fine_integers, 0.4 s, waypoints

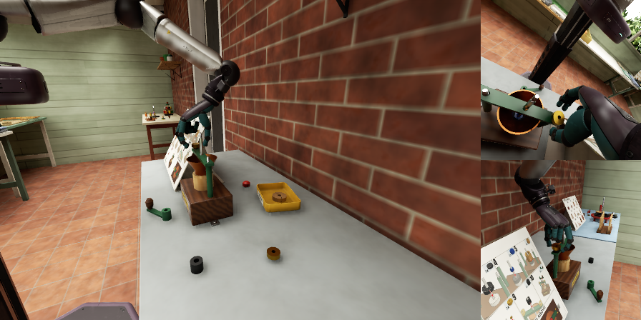R 468 -216 192, 1 0 -100, -84 54 -1, 43, tips 15 18 124, 24 76 125, 6 76 125, -10 40 66, -21 39 59. Base. Camera 98 -793 348, 67 68 -31, 71 -71 -2
46797,-21565,19200,-14978,27543,-40,4349,1523,1767,12411,2413,7632,12488,632,7601,12491,-1025,4011,6567,-2139,3883,5945,0,0,0

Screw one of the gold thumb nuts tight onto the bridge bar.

46855,-21469,19327,-26531,16822,-37,4374,1486,1706,12414,2415,7686,12575,635,7690,12494,-1030,4000,6560,-2112,3887,5941,2,-38,-4
